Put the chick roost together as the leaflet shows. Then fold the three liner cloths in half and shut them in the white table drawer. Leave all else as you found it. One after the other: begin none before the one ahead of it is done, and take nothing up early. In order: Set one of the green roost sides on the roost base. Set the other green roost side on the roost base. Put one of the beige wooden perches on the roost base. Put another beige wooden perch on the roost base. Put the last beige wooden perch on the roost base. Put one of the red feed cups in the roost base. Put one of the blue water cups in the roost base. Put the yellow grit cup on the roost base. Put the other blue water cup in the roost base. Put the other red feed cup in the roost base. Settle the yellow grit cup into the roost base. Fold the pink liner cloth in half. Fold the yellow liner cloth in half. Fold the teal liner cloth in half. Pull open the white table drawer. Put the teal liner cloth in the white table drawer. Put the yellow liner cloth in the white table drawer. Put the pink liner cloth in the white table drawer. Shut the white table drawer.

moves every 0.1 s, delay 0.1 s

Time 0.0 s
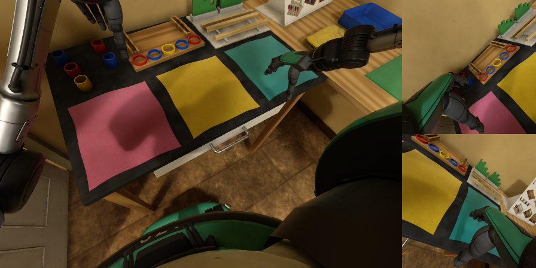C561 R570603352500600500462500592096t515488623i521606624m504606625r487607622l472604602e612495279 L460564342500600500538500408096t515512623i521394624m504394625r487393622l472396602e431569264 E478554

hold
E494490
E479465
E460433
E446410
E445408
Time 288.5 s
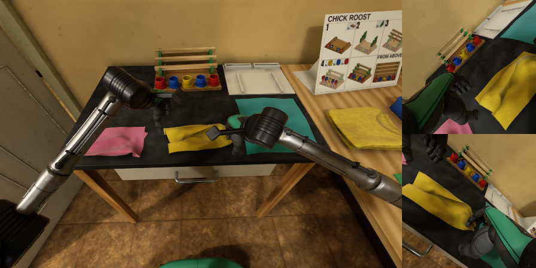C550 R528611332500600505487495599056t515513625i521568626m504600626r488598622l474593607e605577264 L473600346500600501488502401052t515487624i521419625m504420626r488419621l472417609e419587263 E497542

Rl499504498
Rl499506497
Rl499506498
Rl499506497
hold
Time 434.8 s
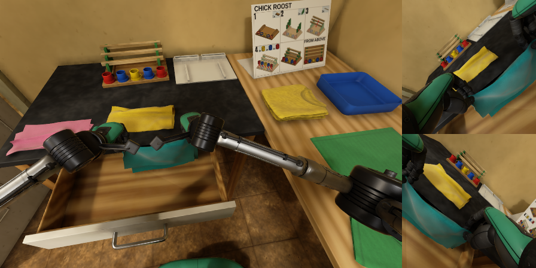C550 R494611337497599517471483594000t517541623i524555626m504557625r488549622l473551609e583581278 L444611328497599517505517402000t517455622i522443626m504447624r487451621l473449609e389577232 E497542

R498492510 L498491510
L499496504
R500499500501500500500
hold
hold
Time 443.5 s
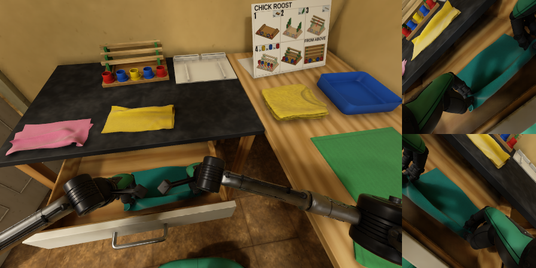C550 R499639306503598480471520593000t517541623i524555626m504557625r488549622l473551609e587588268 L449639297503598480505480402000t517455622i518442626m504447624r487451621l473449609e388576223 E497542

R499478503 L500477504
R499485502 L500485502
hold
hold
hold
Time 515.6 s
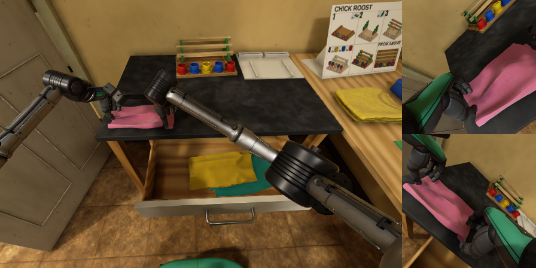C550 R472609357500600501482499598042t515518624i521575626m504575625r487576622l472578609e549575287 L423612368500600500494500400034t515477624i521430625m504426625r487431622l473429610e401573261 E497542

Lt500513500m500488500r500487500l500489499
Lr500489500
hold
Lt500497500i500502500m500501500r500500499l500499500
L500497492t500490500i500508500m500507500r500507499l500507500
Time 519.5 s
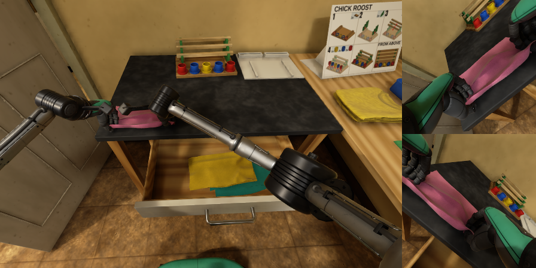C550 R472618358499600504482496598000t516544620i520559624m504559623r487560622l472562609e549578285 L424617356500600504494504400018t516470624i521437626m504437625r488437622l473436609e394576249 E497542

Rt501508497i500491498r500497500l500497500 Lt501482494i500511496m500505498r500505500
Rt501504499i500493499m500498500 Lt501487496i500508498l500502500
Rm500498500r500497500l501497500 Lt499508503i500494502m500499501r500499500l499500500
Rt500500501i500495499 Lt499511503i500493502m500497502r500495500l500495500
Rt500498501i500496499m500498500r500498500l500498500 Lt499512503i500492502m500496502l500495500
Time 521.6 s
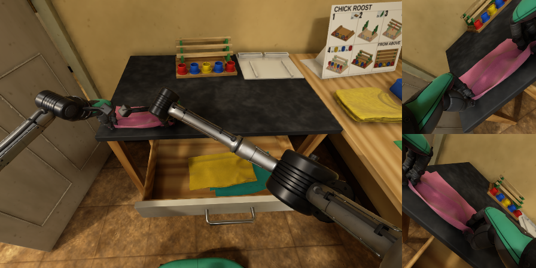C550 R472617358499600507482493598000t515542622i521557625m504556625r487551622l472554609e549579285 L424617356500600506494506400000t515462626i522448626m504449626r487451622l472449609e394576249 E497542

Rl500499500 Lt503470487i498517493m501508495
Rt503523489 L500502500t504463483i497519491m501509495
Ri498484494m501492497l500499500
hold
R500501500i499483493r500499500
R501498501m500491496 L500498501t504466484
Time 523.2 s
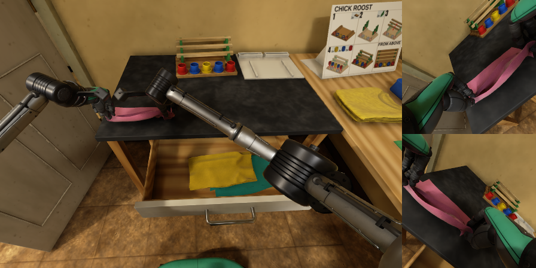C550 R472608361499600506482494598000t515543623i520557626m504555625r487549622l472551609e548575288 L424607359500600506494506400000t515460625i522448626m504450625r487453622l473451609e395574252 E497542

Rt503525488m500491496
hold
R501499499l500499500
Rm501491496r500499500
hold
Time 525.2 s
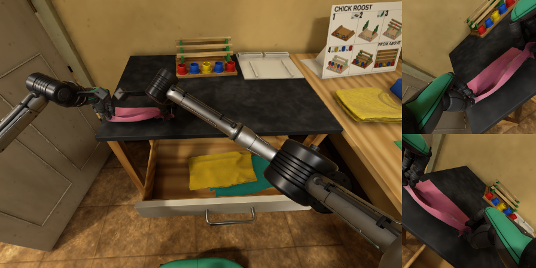C550 R472608361499600506482494598000t516542623i524555626m504553625r487547622l473549609e548575288 L424608359500600506494506400000t515460625i522448626m504450625r487453622l473451609e395574252 E497542

hold
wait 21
R499490505 L500490505
R499481510 L499481510
R499475513e497480512 L499475512
R500477513e499476514 L500476512
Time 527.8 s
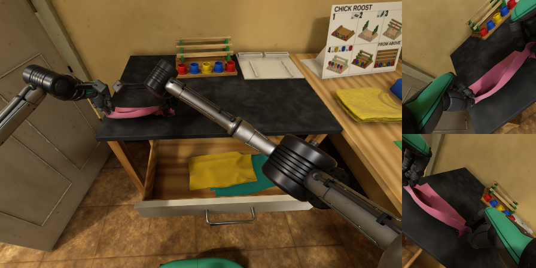C550 R472603364499600506482494598000t516542624i524554626m504553625r487547622l473549609e547572289 L423603362500600506494506400000t515460625i522448626m504450625r487453622l473451609e395573255 E497542

R500476513e499474514 L500476513499500500500
R500476513499499500500e498475512 L500476512
R501474511e497478510 L501475510
R501473508499500500500e498478508 L502473507499500500500
R502472506499500500500e500477508 L503472506
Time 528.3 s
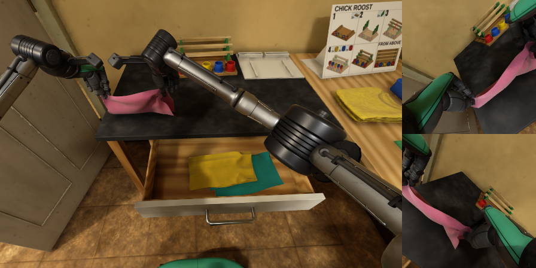C550 R472590370500600505481495598000t516542624i524554626m504553625r487547622l473549609e546560295 L424590367500600505494505400000t515460625i522448626m504450625r487453622l473451609e398568262 E497542

R504473505e501480507 L503473504
R507479498 L505479498
R509484490 L508483491
R510487485 L509487486499500500500
R510488485 L509488485
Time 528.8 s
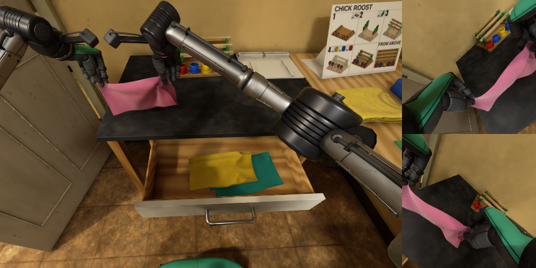C550 R475580369500600505481496598000t516542624i524554626m504553625r487547622l473549609e549553298 L426579366500600504494504400000t515460625i522448626m504450625r487453622l473451609e399565266 E497542

R506492491t503527487 L506492490
hold
hold
R500500500
hold
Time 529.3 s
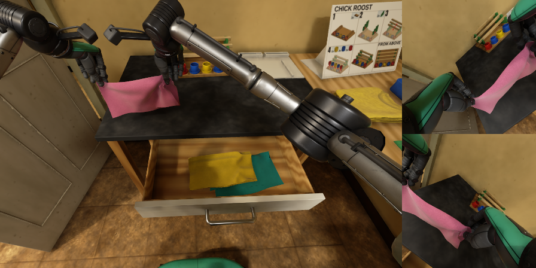C550 R477577366500600504481496598000t516542624i524554626m504553625r487547622l473549609e553554298 L428577363500600503494503400000t515460625i522448626m504450625r487453622l473451609e398564266 E497542

hold
hold
hold
hold
hold
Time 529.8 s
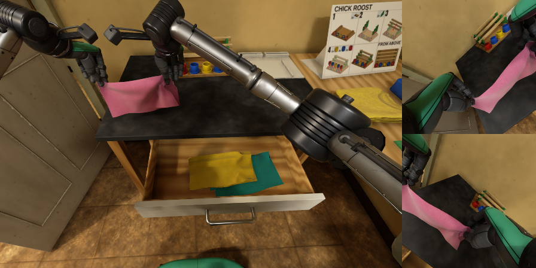C550 R477577366500600504481496598000t516542624i524554626m504553625r487547622l473549609e553554298 L428577363500600503494503400000t515460625i522448626m504450625r487453622l473451609e398564266 E497542

hold
hold
hold
hold
hold
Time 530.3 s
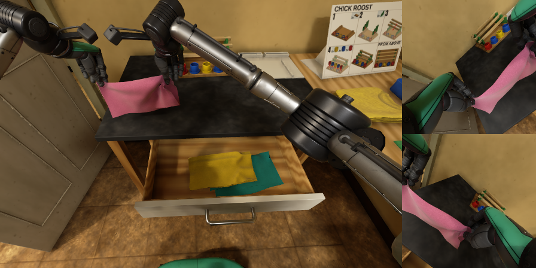C550 R477577366500600504481496598000t516542624i524554626m504553625r487547622l473549609e553554298 L428577363500600503494503400000t515460625i522448626m504450625r487453622l473451609e398564266 E497542

hold
hold
hold
hold
hold
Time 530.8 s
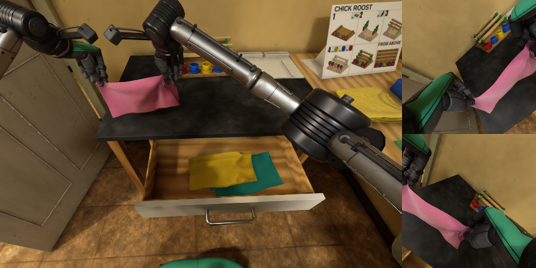C550 R477577366500600504481496598000t516542624i524554626m504553625r487547622l473549609e553554298 L428577363500600503494503400000t515460625i522448626m504450625r487453622l473451609e398564266 E497542

hold
hold
hold
hold
hold
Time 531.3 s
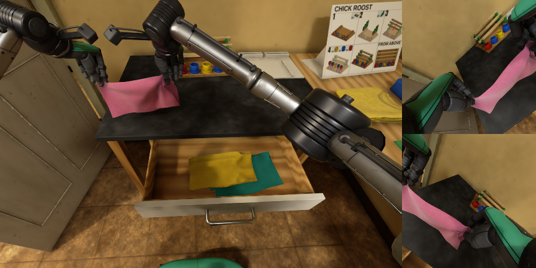C550 R477577366500600504481496598000t516542624i524554626m504553625r487547622l473549609e553554298 L428577363500600503494503400000t515460625i522448626m504450625r487453622l473451609e398564266 E497542

hold
hold
hold
hold
hold
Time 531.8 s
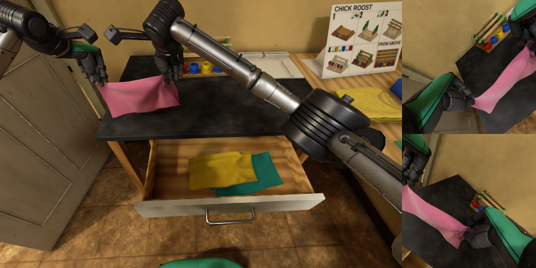C550 R477577366500600504481496598000t516542624i524554626m504553625r487547622l473549609e553554298 L428577363500600503494503400000t515460625i522448626m504450625r487453622l473451609e398564266 E497542

hold
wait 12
R517501490 L518500490501500500500
R535502480500501500500 L536501480
R547504475 L546501473501500501500
R548504475 L546500473501500501500
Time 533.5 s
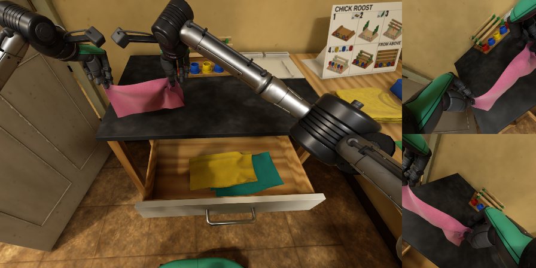C550 R484578362500600505482495598000t516542624i524554626m504553625r487547622l473549609e561557297 L435577359500600504494504400000t515460625i522448626m504451625r487453622l473451609e399566265 E497542

R544505477500500500500e546510487 L541502477501500500500
R539506480 L538504481
R537506481500500499500 L537504482
R537507481 L538504482501500500500
R538507481500500500500 L539503482
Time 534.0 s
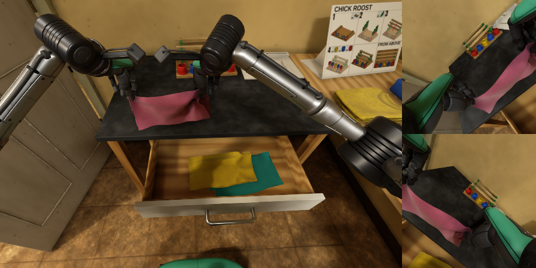C550 R505580352500600506482494598000t516542624i524554626m504553625r487547622l473549609e583564290 L456579348499600506494506400000t515460625i522448626m504451625r487453622l473451609e403571266 E497542

R538507481500500500500 L538504482
R533512485501500500500 L532510485
R527518489 L526517488501500500500e509507501
R523522490501500500500 L524520490
R521523492 L522520492502500500500
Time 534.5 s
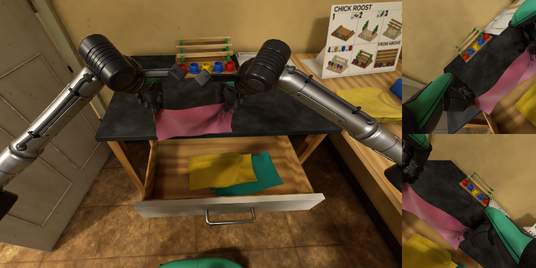C550 R522586344499600508482492598000t516542624i524554626m504553625r487547622l473549609e600566279 L474583341499600508494508400000t515460625i522448626m504451625r487453622l473451609e409575269 E497542

R516525496502500500500 L517522496502501500500
R510527501502500500500 L509525501503501500500
R505529503503500500500e506504490 L505527504503500500500
R503529505504500500500 L503527504504500500500
R502528507504500500500 L502527506504500500500
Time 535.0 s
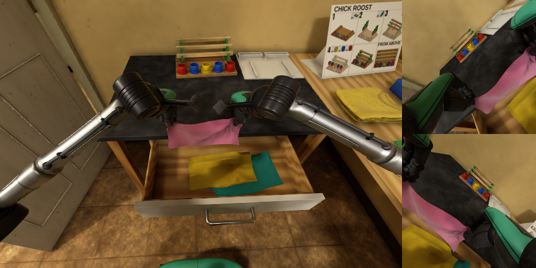C550 R530599342499599511482489598000t516542624i524554626m504553625r487547622l473549609e607569270 L481595339499599512493512401000t515460625i522448626m504451625r487453622l473451609e412580266 E497542

R501527508503500500500 L500526509503500500500
R500526510502500500500 L499526510502500500500
R499525508502500500500 L499525508502500500500
R499519498 L500519498
R501512486 L501512487
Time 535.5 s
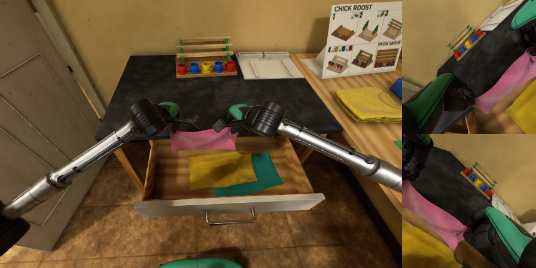C550 R530613347499599516482484597000t516542624i524554626m504553625r487547622l473549609e606573267 L481609344499599516493516402000t515460625i522448626m504451625r487453622l473451609e413584262 E497542

R502508480500500500500 L501508480499500500500e493502490
R502509479498500500500 L501509478e493501491
R502512477496500500500 L501512476496500500500
R501515475494500500500 L501515475494500499500
R501510483 L501510483
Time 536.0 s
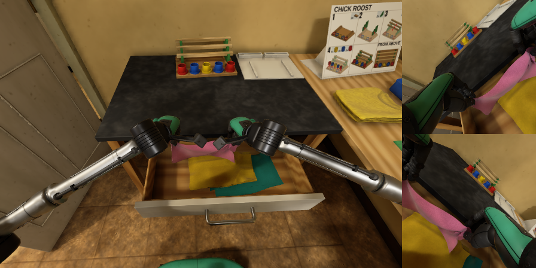C550 R531619338499599514482486597000t516542624i524554626m504553625r487547622l473549609e609574262 L482615335499599515493515401000t515460625i522448626m504451625r487453622l473451609e410585257 E497542

R500503493 L501504493498500500500
R500500499
hold
hold
hold
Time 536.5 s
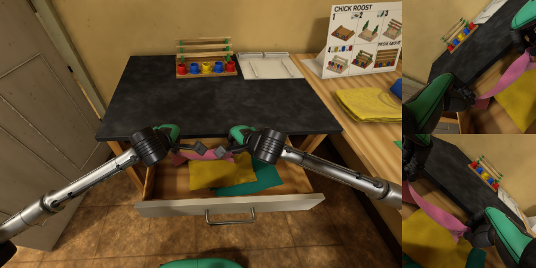C550 R531622333499599510482490598000t516542624i524554626m504553625r487547622l473549609e610574260 L482618330499599511493510401000t515460625i523448626m504451625r487453622l473451609e409586255 E497542

hold
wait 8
R500505498 L499503498
R500510496499500500500 L498506496499500499500
R500513494498500500500 L499508494498500499500
R500512493498500500500 L500507493497500500500
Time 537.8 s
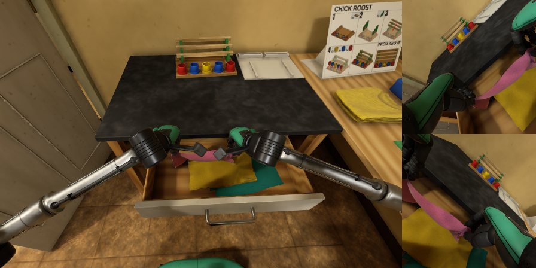C550 R531624332499600510482490598000t516542624i524554626m504553625r487547622l473549609e610575260 L482619329500600510493510401000t515460625i522448626m504451625r487453622l473451609e409586254 E497542

R500509492497500499500 L500507492497500500500
R501506491496500499500e502498501 L500505491497500500500
R500503490496500500500e503496500 L500504490497500500500
R500503489496500500500 L501504490496500500500
R500503489497500500500 L501504489496500500500
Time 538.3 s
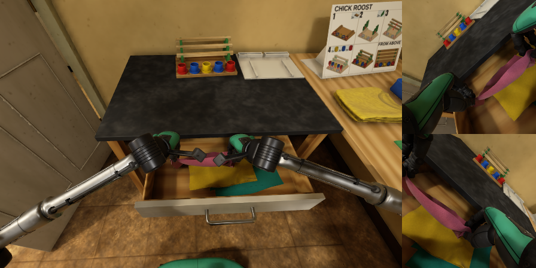C550 R531628328500600504482496598000t516542624i524554626m504553625r487547622l473549609e610575259 L482622325500600505493505400000t515460625i523448626m504451625r487453622l473451609e408587252 E497542

R501505489496500500500 L500505489496500500500
R501505490496500500500 L500506490496500500500
R501504492496500500500 L501506492496500500500
R501503495497500499500 L501504495497500500500
hold
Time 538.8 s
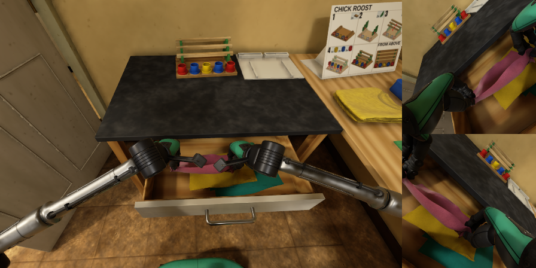C550 R531631323500600498482502598000t516542624i524554626m504553625r487547622l473549609e611575258 L482625320500600498493498400000t515460625i523448626m504451625r487453622l473451609e408588251 E497542

hold
hold
hold
hold
hold
R499496503504500501500 L500497502503499500500
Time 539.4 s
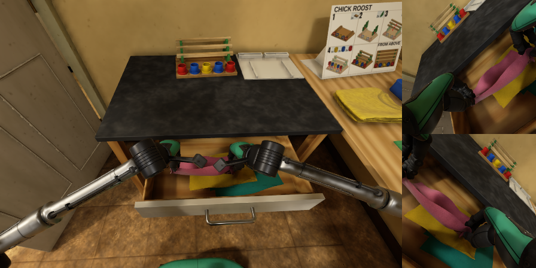C550 R532631322501600496482504598000t516542624i524554626m504553625r487547622l473549609e611575258 L482626319500600497493497400000t515460625i523448626m504451625r487453622l473451609e408588251 E497542

R499492507508500501500 L500494505505499500500
R499489510510500501500 L500492508507500500500
R500489513510500501500 L500491510507500500500
R499489515510500501500 L500492510508500500500
R499490516510500501500 L500493510508500500500
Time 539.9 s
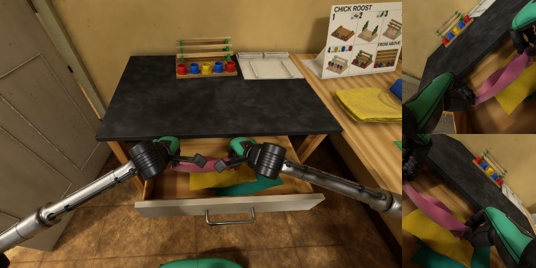C550 R531628327499600509482491598000t516542624i524554626m504553625r487547622l473549609e612575257 L482623323500600505494505400000t515460625i523448626m504451625r487453622l473451609e408588251 E497542

R499492516509500500500 L499494510507500501500
R500496516508500500500 L499495510507500501500
R499498515507500500500 L500497509506500500500
R499500512505500501500 L500499507505500500500
R499502508504500501500 L500500506504500500500
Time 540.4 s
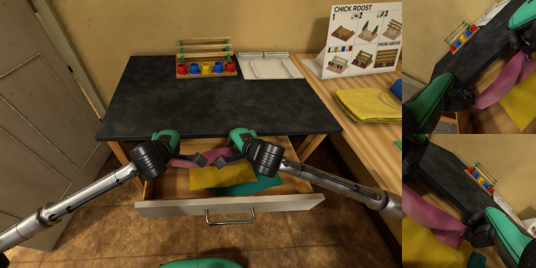C550 R531624335499597523482477596000t516542624i524554626m504553625r487547622l473549609e610576258 L482620328499598518494518402000t515460625i523448626m504451625r487453622l473451609e408588251 E497542

R499504505503500500500 L501501504503500500500
R500503503502500500500 L501501502502500500500
R500501501
hold
hold
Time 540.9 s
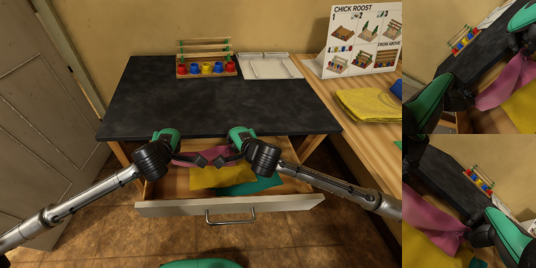C550 R530625338498596528482473594000t516542623i524554626m504553625r487547622l473549609e609577258 L482620330499598522494522403000t515460625i523448626m504451625r487453622l473451609e408588251 E497542

hold
hold
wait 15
R500500497498500499500 L499501497498500500500e497498502
R501501493496500499500 L499502494496500500500
R501503489493500499500 L499504492495500500500
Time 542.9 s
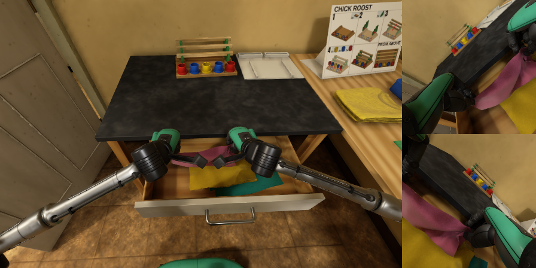C550 R530625337499597526482474595000t516542623i524554626m504553625r487547622l473549609e609577258 L482620329499598521494520402000t515460625i523448626m504451625r487453622l473451609e408588251 E497542

R502504486491500500500e503494502 L500504490493500500500
R501505483489500500500e503494503 L500506488492500500500
R502507482488500499500e502495502 L501507487491500499500
R501509481488500499500e501498501 L501510486490500499500
R501510481488500499500 L500511486490500500500
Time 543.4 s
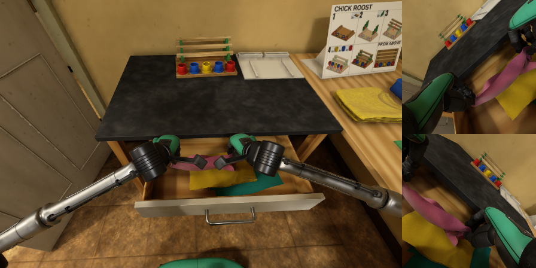C550 R531629329500600509482491598000t516542623i524554626m504553625r487547622l473549609e611575258 L482624323500600507494507400000t515460625i523448626m504451625r487453622l473451609e408588251 E497542

R501511480488500499500 L501514484490500500500
R501511480488500499500 L501514483490500499500
R501512481488500499500 L501516483491500499500
R501512482489500500500 L500518485492500500500
R501512485491500500500 L501520486494500500500
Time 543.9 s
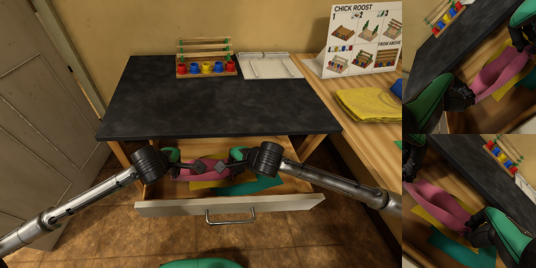C550 R532634318501599488482512598000t516542623i524554626m504553625r487547622l473549609e611575258 L483631314501600490494491401000t515460625i523448626m504451625r487453622l473451609e408589249 E497542

R501511487492500499500 L501521487495500500500
R501510490494500499500 L501520489496500500500
R500508492495500500500 L500517492497500500500
R500505495 L500512495
R500503497 L500509496
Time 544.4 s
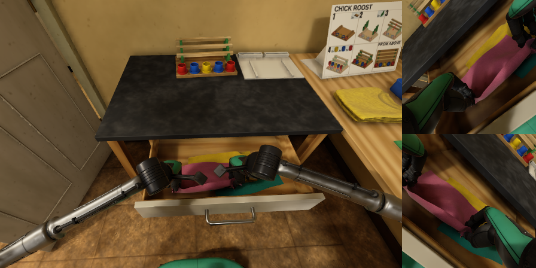C550 R532640312501597476482524595000t516542623i524554626m504553625r487547622l473549609e610576258 L483641309501599483494483402000t515460625i523448626m504451625r487453622l473451609e409591246 E497542

hold
hold
L500500500
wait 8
R500500500t503526487 L500500500499500499500
R500501501499501500500t502516493i496491496m500498498r500506500l498505501 L499501500t502478490i497511495m500501498r500495500l499494501
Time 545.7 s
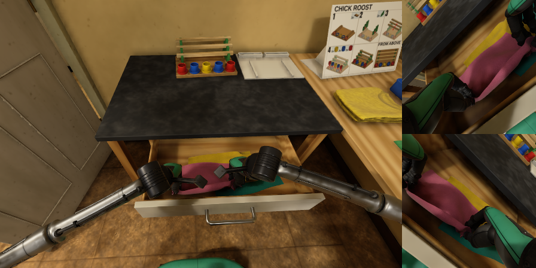C550 R532640311501597476482524595000t516542623i524554626m504553625r487547622l473549609e610576257 L483643308501599483494483402000t515460625i523448626m504451625r487453622l473451609e409591245 E497542

Rt500496499i498505499m500509500r499514501l497515501 Lt501499497i499495500m500490500r500487501l498487501
Rt500482501i499515499m500513500r500522500l498521500 Lt500516499i499489499m500485500r499477502l499480501
Rt500478501i499516499m500512499l501516500 Lt501519500i500484500m501482501r500484500l501482499
R500499500i499513500m500511500r501510499l502508499 L500499500t500518500i500485499r501491499
R500497500t500493500i499505500r501504499l502505499 L500497500t500506500i500492500m500494500r501497498
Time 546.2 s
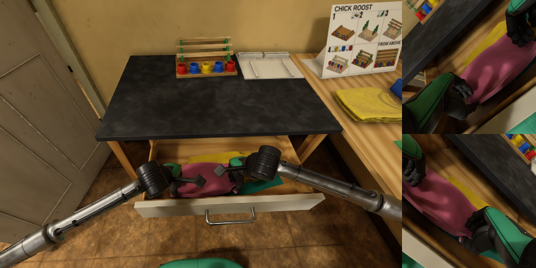C550 R532640312501597475483524595027t515525624i521569625m504566624r487569622l471570610e610576258 L483643308502598482494482402025t515474624i521434626m504433625r487432623l472430610e409591245 E497542

R500494500t500499501i500500501m500503501 L500494500
R500490500501500500500i500499500 L500490500501501500500e497496504
R500487499502500500500t500501500i500499500 L500486500502501500500
R500482498504500500500 L500481499504500500500
R501479498506500500500 L500477499505500500500
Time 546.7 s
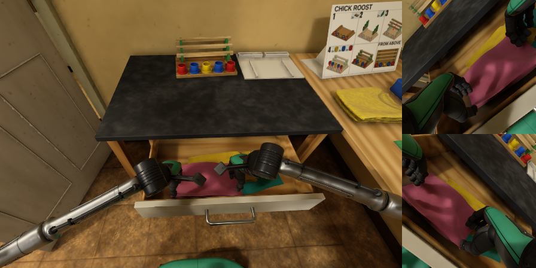C550 R532636311501597477483522596034t515522625i521571625m504571625r488571621l473574609e611575258 L483639308501599484493484402032t515477624i521430626m504430625r488430621l473427609e408590246 E497542

R501475497508500500500 L500473498505500500500
R500473496509500501500 L500471498506500501500
R500473495510500501500 L500470497507500501500
R500475495510500500500e509489496 L501471497507500501500
R501480495510500500500 L501475497507500500500
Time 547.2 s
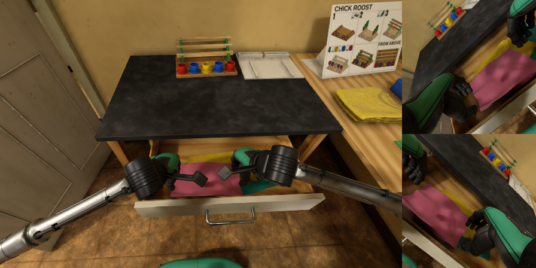C550 R532623310500600493483507598033t515523624i521571625m504571625r488571621l473574609e615571255 L483624307501600495493495400032t515477624i521430626m504430625r488430621l473427609e406588246 E497542

R501485495509500500500 L501481497507500500500
R500492496 L500490497
R500496499502500500500
L500499500500500500500
hold
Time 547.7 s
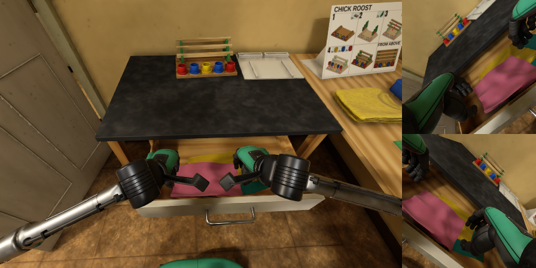C550 R533618309500600504483497598033t515523624i521571625m504571625r488571621l473574609e618568253 L483618307500600503494503400032t515477624i521430626m504430625r488430621l473427609e404588246 E497542

R501500500500499501500
R506501502501499504500
R514502504502500507500
R523503505504500512500
R529502507506499515500
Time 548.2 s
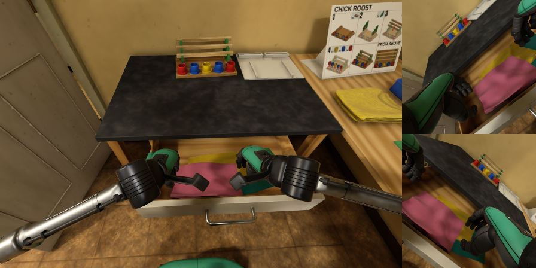C550 R536618310493600505482494598033t515522624i521571625m504571625r488571621l473574609e621564250 L483618307501600503493503400032t515477624i521430626m504430625r488430621l473427609e405588246 E497542

R531502506508499516500
R530501504510499515500
R527502499511499512500
R524502497512499509500 L500500500
R520503493513499507500
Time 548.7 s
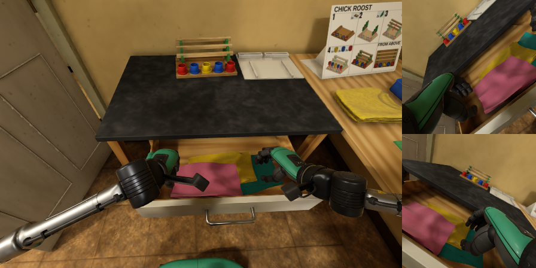C550 R550619313469593521484473595033t515522624i521571625m504571625r488571621l473574609e630542238 L483618307501600503493503400032t515477624i521430626m504430625r488430621l473427609e404588246 E497542

R518502490514499506500
R516501487515499506500
R515500482516499505500
R512499476517499505500
R509499471517500504500
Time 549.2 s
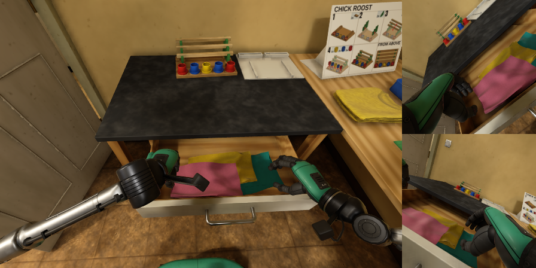C550 R559620307461581542486449585033t515522624i521571625m504571625r488571621l473574609e631533235 L483618307501600503493503400032t515477624i521430626m504430625r488430621l473427609e405588246 E497542

R506501466517500503500
R504504463515500502500
R502508462513501501500
R499515465508502500500
R496522470504502499500
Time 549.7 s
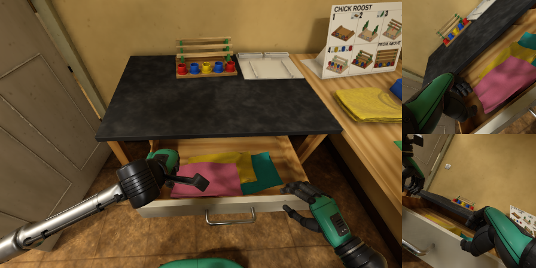C550 R562621289458567561488429569033t515522624i521571625m504571625r488571621l473574609e631537234 L483618307501600503493503400032t515477624i521430626m504430625r488430621l473427609e405588246 E497542

R494529478502503498500
R493533486500503497500
R492536494499503497500
R493535500498503497500
R495528504498503497500
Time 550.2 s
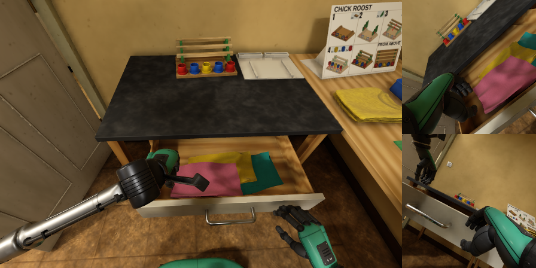C550 R559638281463567564488428569033t515522624i521571625m504571625r488571621l473574609e629554230 L483618307501600503493503400032t515477624i521430626m504430625r488430621l473427609e405588246 E497542

R497519505
R498509504
hold
R500500500
hold
R500501500
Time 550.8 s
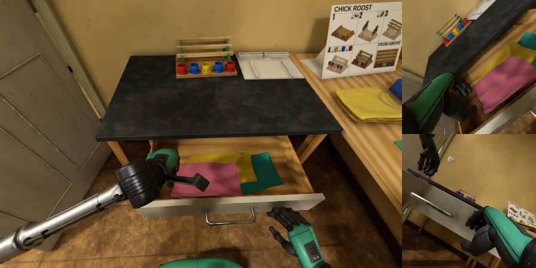C550 R557645283466569564488429570033t515522624i521571625m504571625r488571621l473574609e626562229 L483618307501600503493503400032t515477624i521430626m504430625r488430621l473427609e405588246 E497542

R500503503500501500500
R500505506
R500505508500501500500
R500504509
R500503511
